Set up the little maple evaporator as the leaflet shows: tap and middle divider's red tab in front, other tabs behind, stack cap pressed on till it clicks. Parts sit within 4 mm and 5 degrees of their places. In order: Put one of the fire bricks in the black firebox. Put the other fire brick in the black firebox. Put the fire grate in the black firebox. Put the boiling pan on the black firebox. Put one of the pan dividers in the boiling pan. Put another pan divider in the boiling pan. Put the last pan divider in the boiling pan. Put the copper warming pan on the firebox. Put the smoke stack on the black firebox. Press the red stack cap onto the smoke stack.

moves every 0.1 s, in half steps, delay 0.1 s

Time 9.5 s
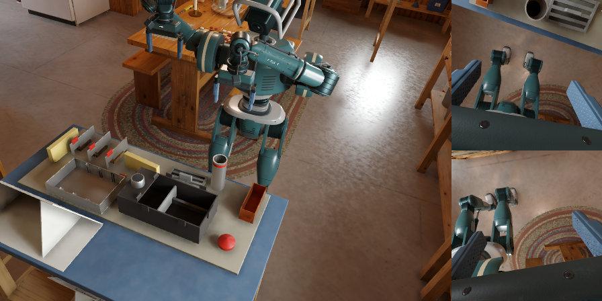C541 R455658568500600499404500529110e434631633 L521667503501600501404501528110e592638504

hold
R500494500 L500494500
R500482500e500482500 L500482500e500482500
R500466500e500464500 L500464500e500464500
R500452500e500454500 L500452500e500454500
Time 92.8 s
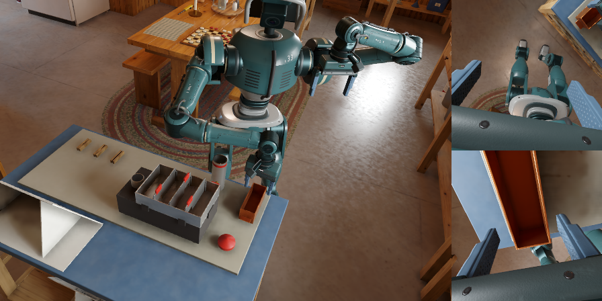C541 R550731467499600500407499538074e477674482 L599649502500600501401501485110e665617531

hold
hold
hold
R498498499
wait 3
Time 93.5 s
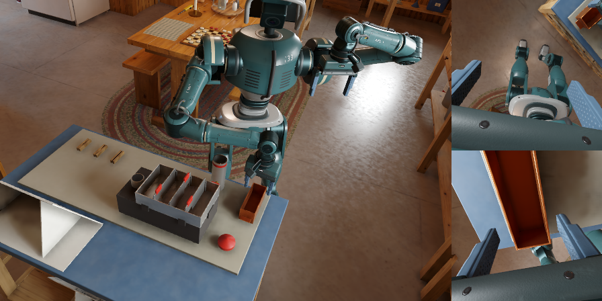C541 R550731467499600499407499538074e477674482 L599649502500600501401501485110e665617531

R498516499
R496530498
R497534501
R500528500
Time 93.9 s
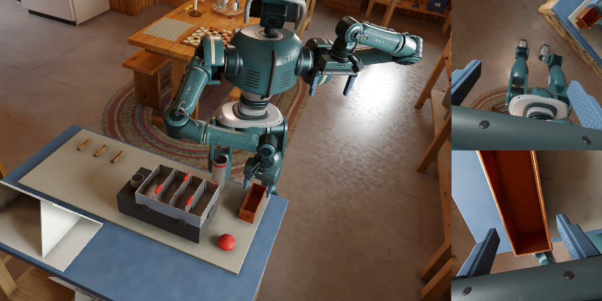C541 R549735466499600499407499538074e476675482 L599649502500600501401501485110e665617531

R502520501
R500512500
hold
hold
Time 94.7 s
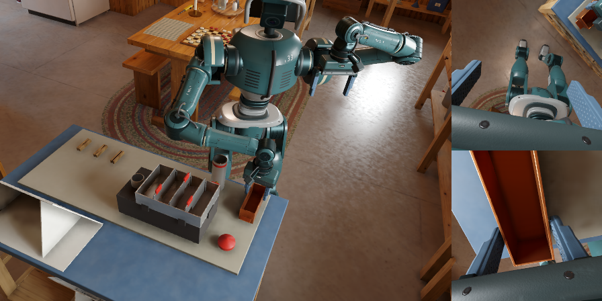C541 R549738466499600499407499538055e477677483 L599649502500600501401501485110e665617531

R500500500500500500490
R500500500500500500490
R500500500500500500490
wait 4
R500476500
R497448501
R492412499
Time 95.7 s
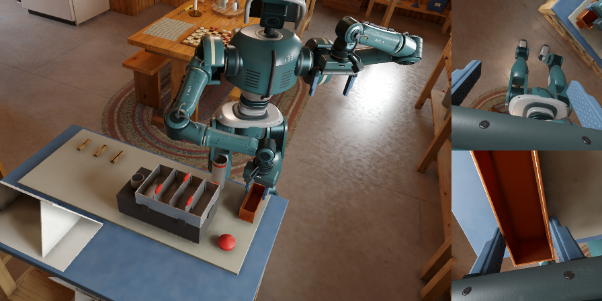C541 R549737467499600500407499538054e477677482 L599649502500600501401501485110e665617531

R486388498
R471374496499500497500
R454374495
R433384494
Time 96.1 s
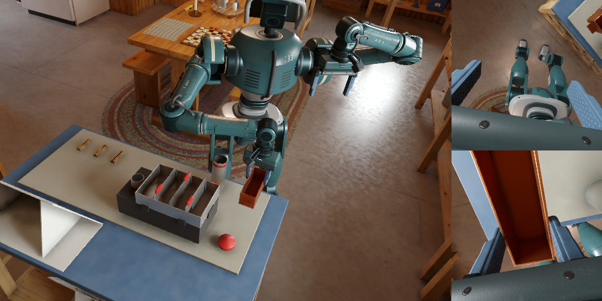C541 R546715466500600499407500538054e472667481 L599649502500600501401500485110e665617531

R414398491501500498500
R397420490500500496500e410444541
R384438491500500496500e403454556
R373454490e405478567
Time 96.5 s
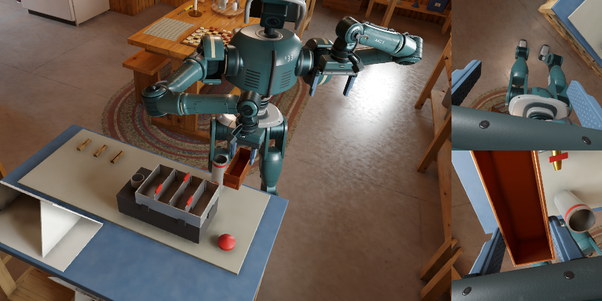C541 R528693464502600499407502538054e457655487 L599649502500600501401500485110e665617531

R367470485501500498500e414494571
R363484484500500496500e419500580
R363496484500500496500e427502582
R362504485500500496500
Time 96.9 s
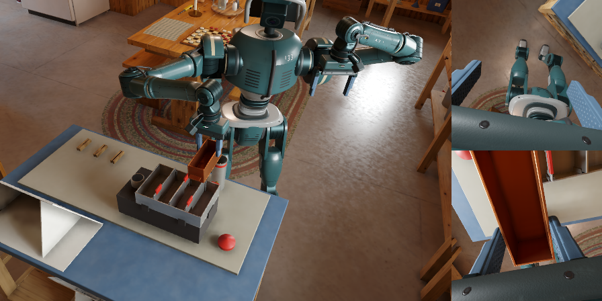C541 R500686461506600499407506538054e438652502 L599649502500600501401500485110e665617531

R366508487
R379516488499500497500
R399524491
R437536494
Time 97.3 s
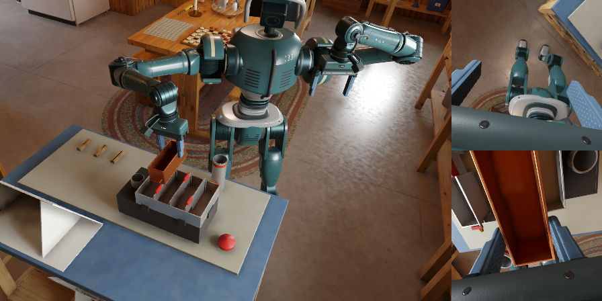C541 R472688459509600500408509537054e427653518 L599649502500600501401501485110e665617531

R477544498
R498534499
R502516501
R502504501
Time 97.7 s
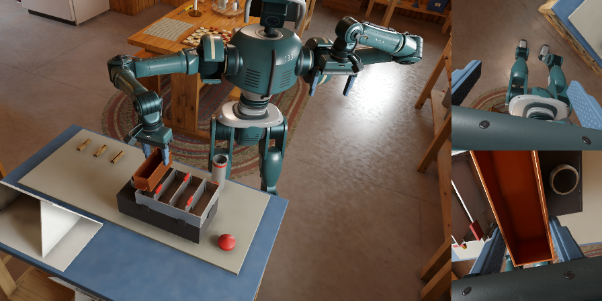C541 R463697458509600499408509537054e425655523 L599649502500600501401501485110e665617531

R500500500
hold
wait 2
R503500499
R506504496
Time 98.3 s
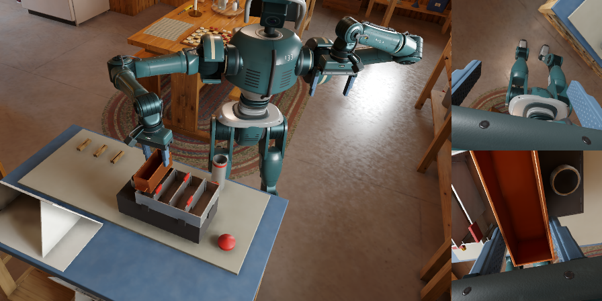C541 R463697458509600499408509537054e425655523 L599649502500600501401501485110e665617531

R506506496
R504504495
R503506497
R501508498
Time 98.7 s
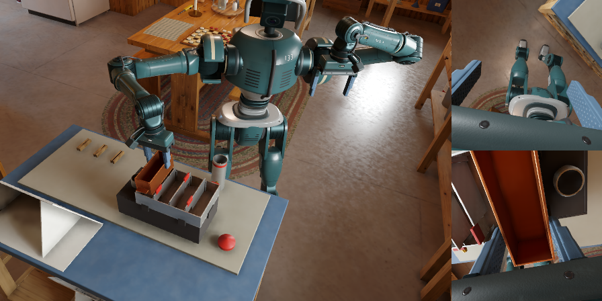C541 R464699457509600499408509537054e425655522 L599649502500600501401501485110e665617531

R498506499
R494504499
R496506500500500504500
R502508501499500506500
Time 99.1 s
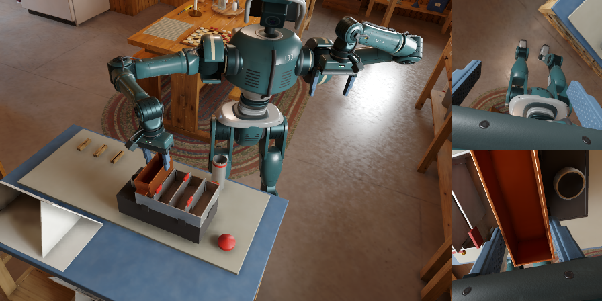C541 R464700457509600499408508537054e425655522 L599649502500600501401501485110e665617531

R504508502500500509500
R502506501499500506500
R502504501500500504500
R503504499500500504500
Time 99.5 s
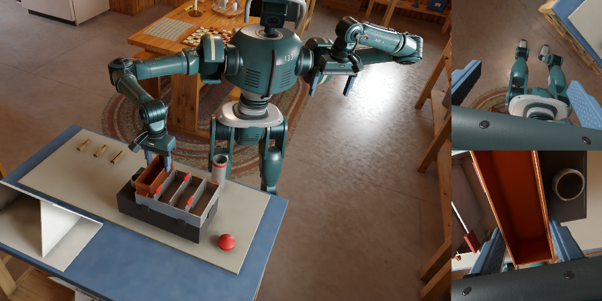C541 R464702457504600499407504537054e426656521 L599649502500600501401501485110e665617531

R503506499499500506500
R502508501499500506500
R502508501
R502508501
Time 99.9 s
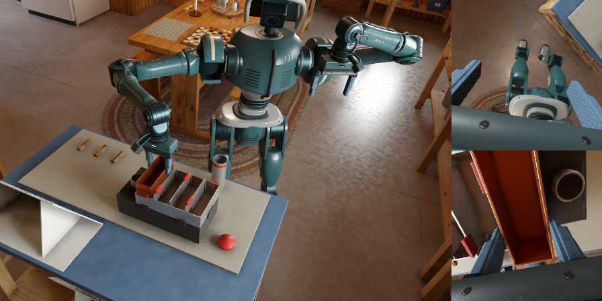C541 R465704457499600500407500537054e426656520 L599649502500600501401501485110e665617531

R502508501
R500506500
R500504500
hold
hold
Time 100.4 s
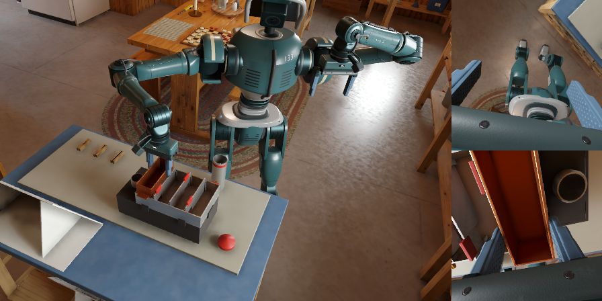C541 R465705457499600499407500537054e426657520 L599649502500600501401501485110e665617531

R500500500500500500500
hold
hold
hold
R500498500
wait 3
R500500500500500500514
R500500500500500500512
hold
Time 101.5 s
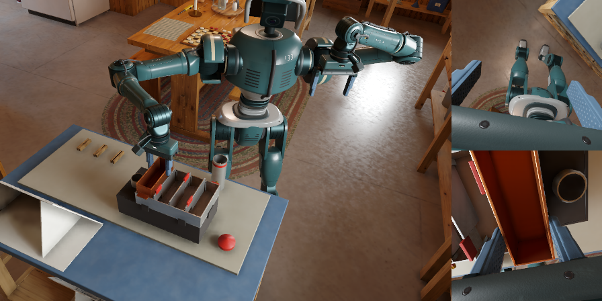C541 R465705457499600499407499537057e426657520 L599649502500600501401501485110e665617531

hold
hold
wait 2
R500482500
R507464503500502500500
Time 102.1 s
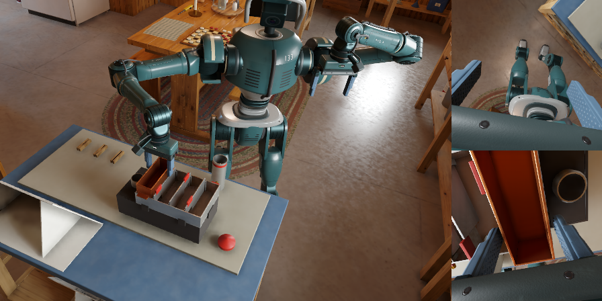C541 R465705457499600499407499537066e426657520 L599649502500600501401501485110e665617531

R538454519500512500500
R572460536500522500508
R596478549500528500500
R610496557500532500500
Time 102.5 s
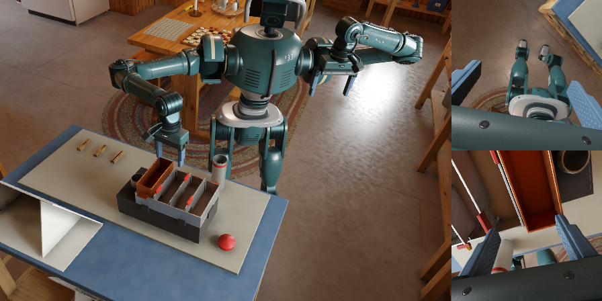C541 R475696462499600499412500548074e427656518 L599649502500600501401501485110e665617531

R613512561500536500500
R613522561501536498500
R609530561501534498500e539510447
R601536558501532498500
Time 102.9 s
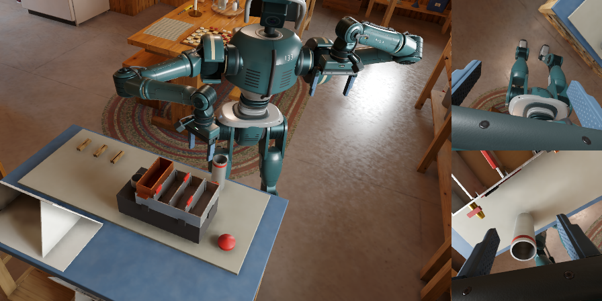C541 R497699473499600499425500566074e433658509 L599649502500600501401501485110e665617531

R580540546501524498500
R554542532501514498500
R526532516
R508518506
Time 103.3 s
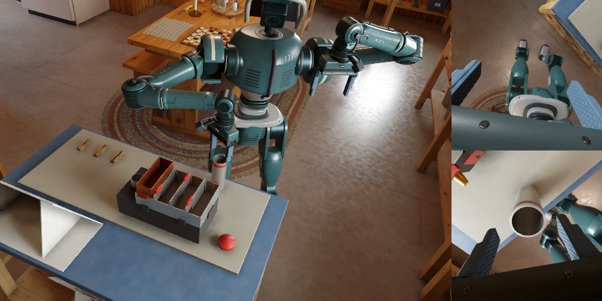C541 R515708484499600499438500578074e441661499 L599649502500600501401501485110e665617531

hold
R500502500500500500500
hold
hold
R500524500
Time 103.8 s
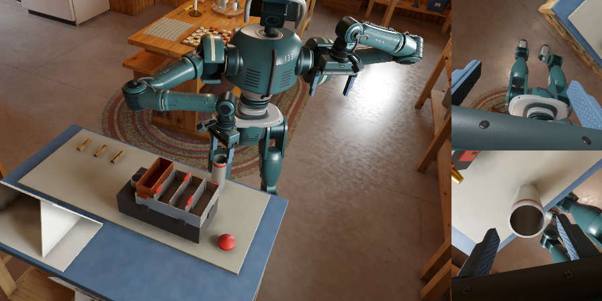C541 R515709484499600499438500578074e442662499 L599649502500600501401501485110e665617531

R500550500
R498556499
R498548499
R498530499
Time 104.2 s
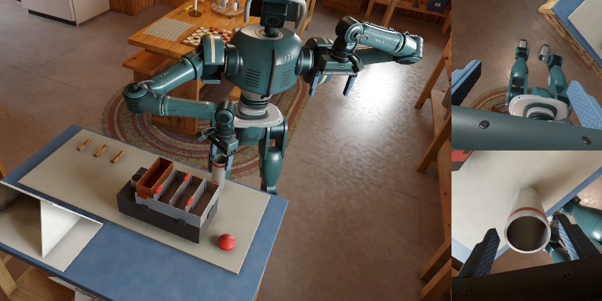C541 R515717484499600500438500578074e442666500 L599649502500600501401501485110e665617531

R499514502
R500504500
hold
hold
R500500500500502500460
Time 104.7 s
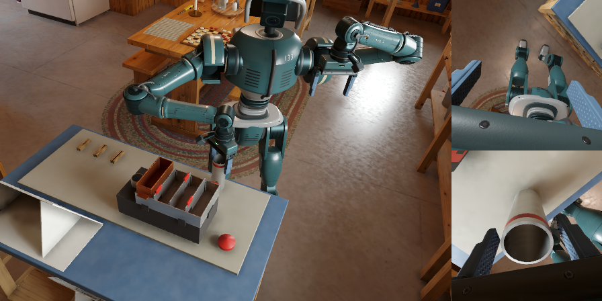C541 R515722484499600499438500578074e442668500 L599649502500600501401501485110e665617531

R500500500500502500460
R500500500500500500460
R500500500500500500460
R500500500500500500460
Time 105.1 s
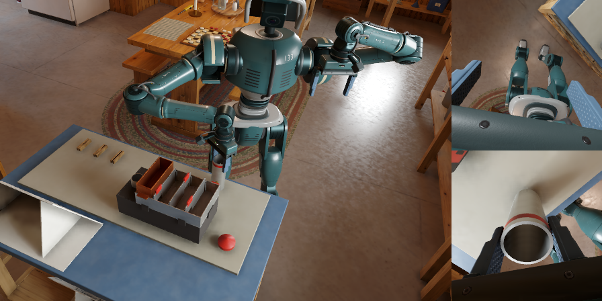C541 R515722484499600499438500579052e442668500 L599649502500600501401501485110e665617531

R500500500500500500490
R500500500500500500490
R500500500500500500490
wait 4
R497480501
R496456500
R491422496
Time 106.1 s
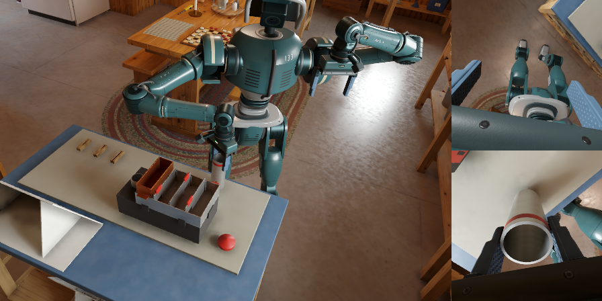C541 R515719484499600499439500579052e441667501 L599649502500600501401501485110e665617531

R483398495
R466388487
R450390480e475448522
R434396476
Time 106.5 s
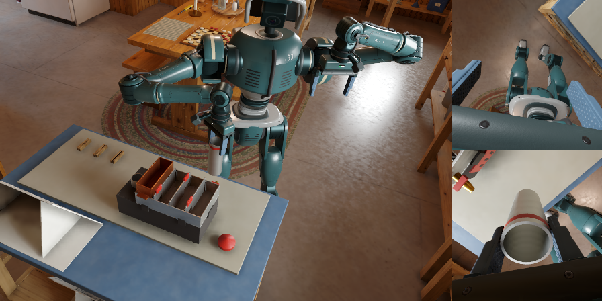C541 R509698482499600499439500579052e439659502 L599649502500600501401501485110e665617531

R421400472
R412408468
R406420465e473472541
R399430462e475470542
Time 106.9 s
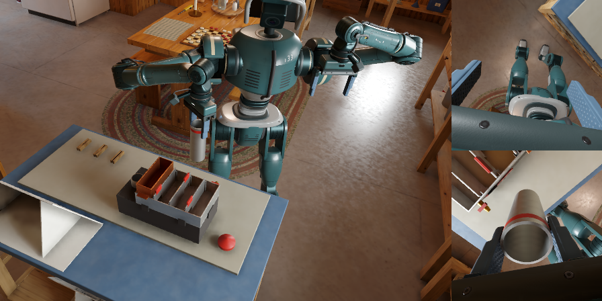C541 R492677476500600500438500579052e432651509 L599649502500600501401501485110e665617531

R398438459e478466541
R392452457e483462538
R387464455e486464537
R385494454e487488529
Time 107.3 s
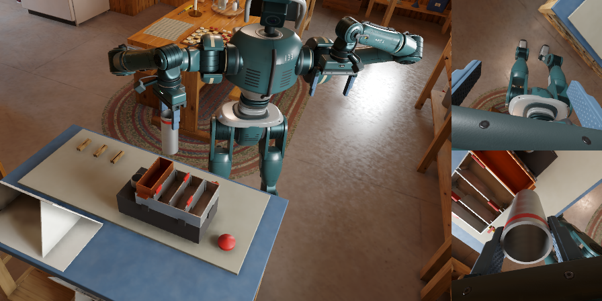C541 R469665467500600500438500579052e427644518 L599650502500600501401501485110e665617531

R391528454e489508521
R413570464
R441598474
R470596485
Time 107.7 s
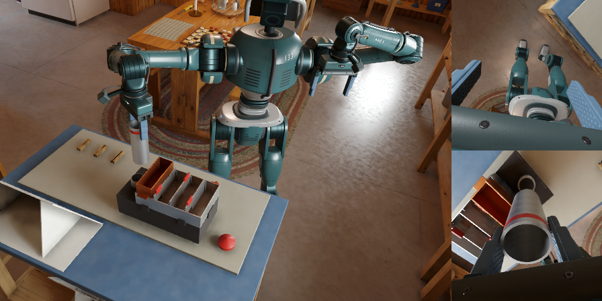C541 R449673459500600500438500579052e425644524 L599649502500600501401501485110e665617531

R490578493
R499548497
R502522501
R502506501
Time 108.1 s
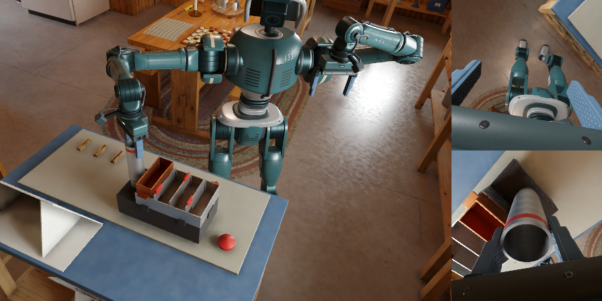C541 R446687457499600499439500579052e423648527 L599649502500600501401501485110e665617531

hold
hold
R500500500
R500504500
R498504499
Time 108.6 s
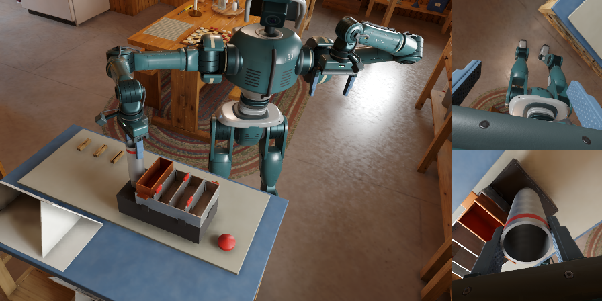C541 R447688458499600499439500579052e423648527 L599649502500600501401501485110e665617531

R498504499
R500504500
R500506500
R500506500
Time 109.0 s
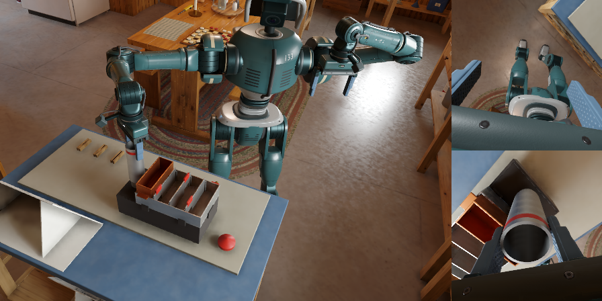C541 R446689457499600499439500579052e423649527 L599649502500600501401501485110e665617531

R500508500
R500506500
R500506500
R500506500
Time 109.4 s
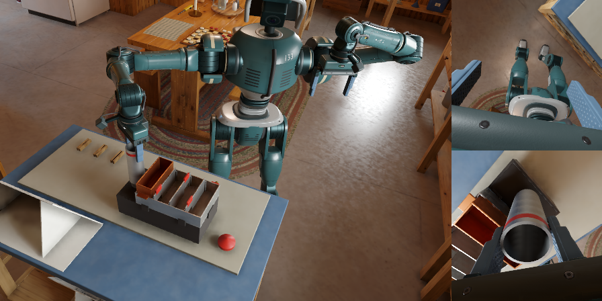C541 R446691457499600499439500579052e423649527 L599649502500600501401501485110e665617531

R499508502
R499508502
R500510500
R500510500
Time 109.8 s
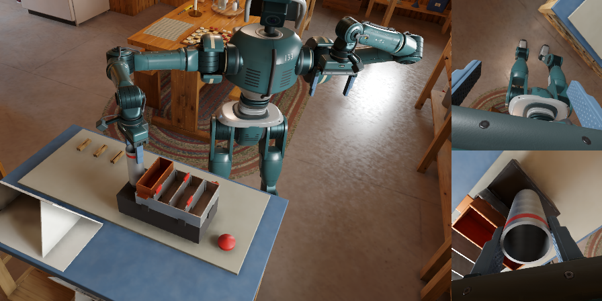C541 R446693457499600499439500579052e423649528 L599649502500600501401501485110e665617531

R500510500
R500508500
R500508500
R499508502
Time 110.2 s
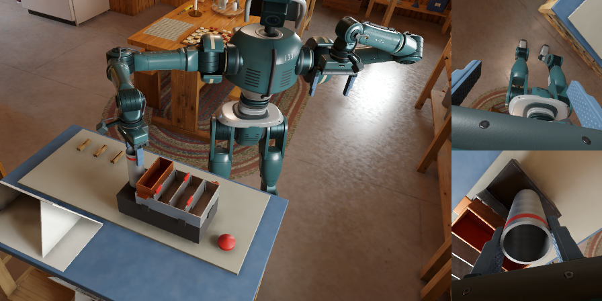C541 R446695457499600499439500579052e423650528 L599649502500600501401501485110e665617531

R499508502
R500506500
R500506500
R500504500
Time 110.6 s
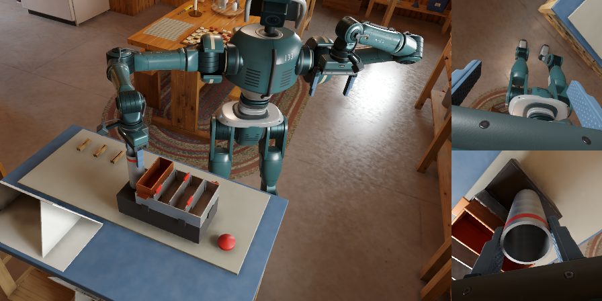C541 R446697458500600499439500579052e423650528 L599649502500600501401501485110e665617531

R500504500
hold
hold
R500500500
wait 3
R500500500500500500518
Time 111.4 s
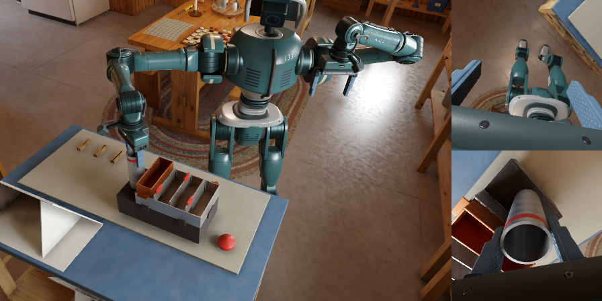C541 R446697458499600499439500579052e423650528 L599649502500600501401501485110e665617531

hold
hold
hold
hold
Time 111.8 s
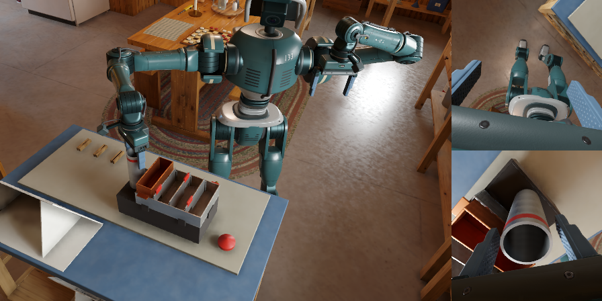C541 R446697458499600499439500579070e423650528 L599649502500600501401501485110e665617531

hold
R500482500
R503460499500502500500
R517436492500506500500
R537424481500514500500
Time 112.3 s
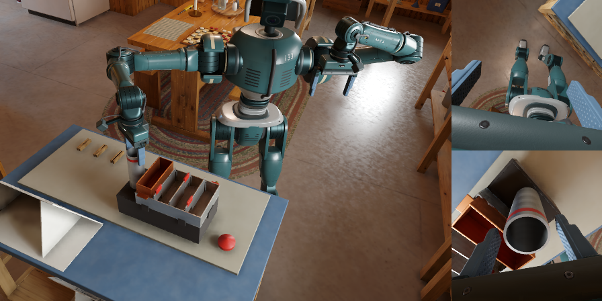C541 R447691457499600499439500580070e423649527 L599649502500600501401501485110e665617531

R573446464500528500500
R604480447500542500508
R620508437502548501500
R618526436500548500500e561484415
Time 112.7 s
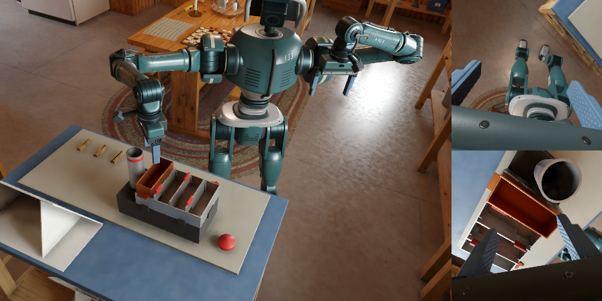C541 R464682448499600499460500592078e429645515 L599649502500600501401501485110e665617531

R613538441500546500500
R609542445498546499500
R608552449498544499500
R606562448498542499500
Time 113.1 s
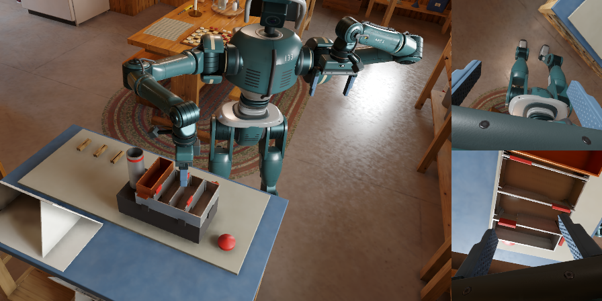C541 R489690436499600500493500600078e443643498 L599649502500600501401501485110e665617531

R604570447498542499500
R597576449498540499500
R586586453498536499500
R578596458498532499500
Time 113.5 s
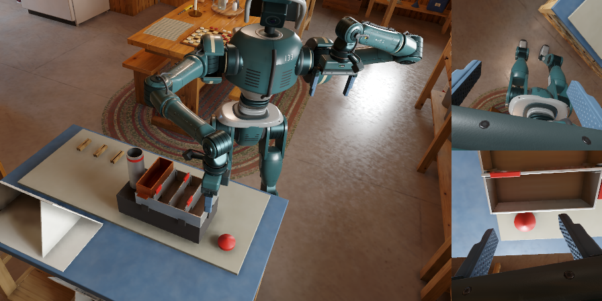C541 R511705425499600501523499597078e461648485 L599649502500600501401501485110e665617531

R559606465498522499500
R543612473498512499500
R520594485
R508572492
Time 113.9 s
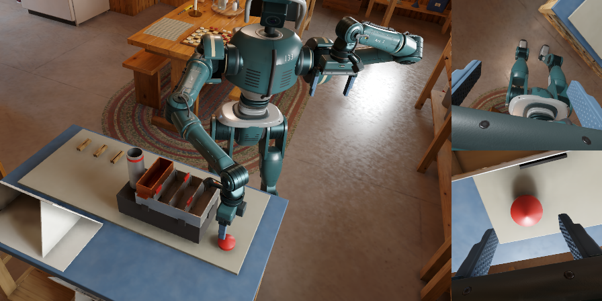C541 R523727418499600501537499593078e478659479 L599649502500600501401501485110e665617531

R499542497
R500520500
hold
hold
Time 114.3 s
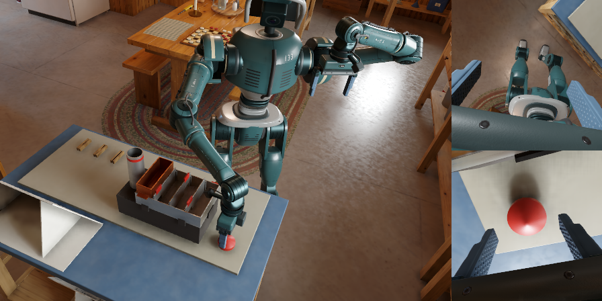C541 R524735418499600500537500593078e482664479 L599649502500600501401501485110e665617531

R498500499
hold
R498504499
R500524500
R503544499
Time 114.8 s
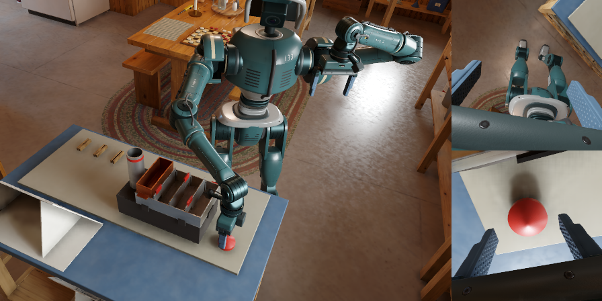C541 R523736418499600500537500593078e482664479 L599649502500600501401501485110e665617531

R502550501
R502542501500502500500
R500528500
R500514500
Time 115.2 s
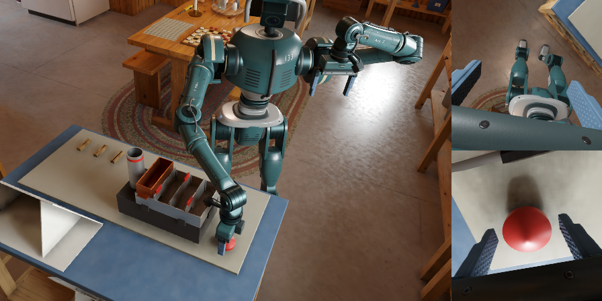C541 R524745418499600501537500593078e485669479 L599649502500600501401501485110e665617531

hold
hold
hold
R500500500500500500460
R500500500500500500460
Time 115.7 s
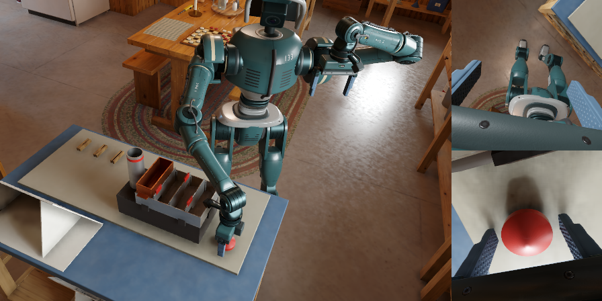C541 R524747418499600501538500593078e485670479 L599649502500600501401501485110e665617531

R500500500500500500460
R500500500500500500460
R500500500500500500460
R500500500500500500490
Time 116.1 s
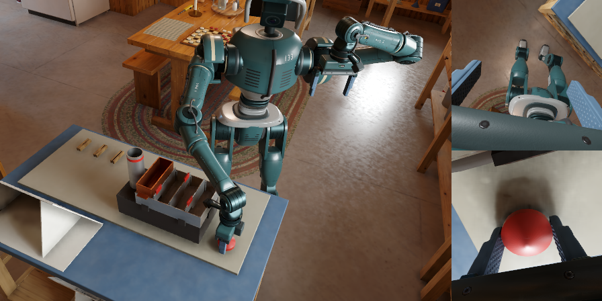C541 R524747418499600501538500593057e485670479 L599649502500600501401501485110e665617531

R500500500500500500490
R500500500500500500490
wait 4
R500478500
R500452500
R497418503
R492394509e461438498
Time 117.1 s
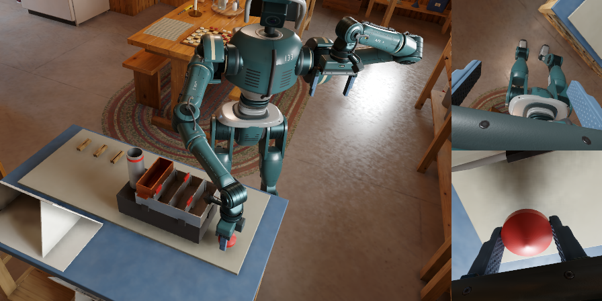C541 R524742418499600500538500593057e484668479 L599649502500600501401501485110e665617531

R479378513
R464376517
R448382523
R437390529
